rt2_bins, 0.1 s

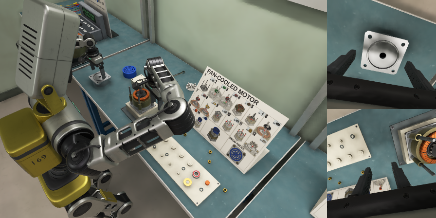R 425 -77 182, 1 1 -100, 10 100 1, 44. L 378 439 82, 0 -1 -100, -7 100 -1, 110. Base. Camera 23 -614 863, 43 53 -73, 77 -64 0

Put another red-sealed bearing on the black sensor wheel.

0 126 110 120 128 128 126 152 128 128 128 128 128 128 0 128 128 128
